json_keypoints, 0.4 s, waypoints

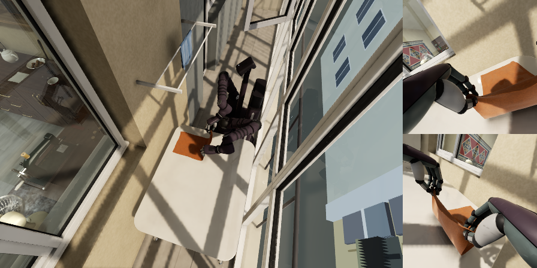R 150 416 888, 4 39 -92, 81 53 26, 0, tips 14 39 139, 22 46 143, 4 47 141, -13 42 136, -27 44 121. L 143 615 892, 37 -8 -92, -92 -19 -35, 0, tips 15 -36 140, 23 -46 142, 4 -45 140, -13 -42 136, -27 -44 121. Camera -69 1380 2304, 17 -54 -83, -95 -30 0
{"right": {"points": [145.9, 368.9, 998.7, 142.3, 410.3, 885.7, 158.5, 421.0, 890.9], "thumb": [13.8, 38.6, 139.2], "index": [21.7, 46.0, 142.5], "middle": [3.5, 47.0, 141.3], "ring": [-12.5, 42.0, 136.2], "little": [-27.3, 44.5, 120.8]}, "left": {"points": [98.0, 625.4, 1002.5, 133.4, 613.5, 888.0, 151.7, 617.2, 895.0], "thumb": [14.9, -35.7, 140.3], "index": [22.9, -46.0, 142.5], "middle": [3.7, -44.7, 140.4], "ring": [-12.5, -42.0, 136.1], "little": [-27.3, -44.5, 120.8]}}

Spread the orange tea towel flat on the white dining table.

{"right": {"points": [87.7, 383.8, 931.1, 72.8, 411.1, 814.7, 90.4, 420.5, 816.4], "thumb": [16.1, 53.9, 133.4], "index": [19.7, 33.6, 135.8], "middle": [3.9, 41.9, 138.5]}, "left": {"points": [45.0, 629.3, 932.6, 63.4, 612.7, 814.7, 82.7, 615.5, 819.0], "thumb": [16.8, -54.7, 133.7], "index": [18.9, -33.1, 136.5], "middle": [4.1, -41.1, 138.5]}}
